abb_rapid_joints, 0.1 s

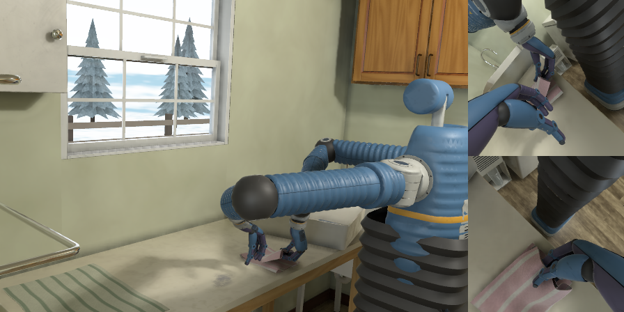R joints 91 0 -109 114 76 -82 -64, 460 175 56, 73 -8 -68, -68 -9 -73, 2, tips 15 33 144, 24 50 143, 7 49 144, -11 42 138. L joints 99 78 -119 124 113 -49 -60, 477 351 66, -1 0 -100, 0 100 0, 45, tips 15 -11 144, 23 -72 142, 6 -71 142, -11 -73 137. Torso joints 452. Camera -521 1585 703, 66 -73 -16, -73 -68 5
T_ROB_R: MoveAbsJ [90.8,0.3,-109.4,114.5,75.8,-82.5,-63.9], vmax, fine, tool0;
T_ROB_R: g_MoveTo 1.8;
T_ROB_R: Set_thumb [15.3,32.8,143.8];
T_ROB_R: Set_index [23.7,49.7,143.2];
T_ROB_R: Set_middle [6.6,49.5,143.8];
T_ROB_R: Set_ring [-10.9,41.9,137.9];
T_ROB_L: MoveAbsJ [99.0,78.2,-118.9,123.6,113.3,-49.0,-60.5], vmax, fine, tool0;
T_ROB_L: g_MoveTo 45.1;
T_ROB_L: Set_thumb [15.2,-11.2,144.2];
T_ROB_L: Set_index [23.0,-71.5,141.9];
T_ROB_L: Set_middle [5.7,-71.1,142.3];
T_ROB_L: Set_ring [-10.8,-72.8,137.0];
Set_torso [452.0];

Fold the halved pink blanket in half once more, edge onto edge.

T_ROB_R: MoveAbsJ [89.2,-1.4,-108.8,112.0,78.7,-88.6,-65.4], vmax, fine, tool0;
T_ROB_R: g_MoveTo 0.0;
T_ROB_R: Set_thumb [15.3,44.0,142.9];
T_ROB_R: Set_index [22.1,43.5,140.4];
T_ROB_R: Set_middle [6.1,43.9,141.0];
T_ROB_R: Set_ring [-10.9,41.6,137.8];
T_ROB_L: MoveAbsJ [99.0,78.2,-118.9,123.6,113.3,-49.0,-60.4], vmax, fine, tool0;
T_ROB_L: g_MoveTo 45.5;
T_ROB_L: Set_thumb [15.2,-10.9,144.1];
T_ROB_L: Set_index [23.5,-71.8,142.1];
T_ROB_L: Set_middle [5.7,-71.1,142.4];
T_ROB_L: Set_ring [-10.8,-72.7,137.0];
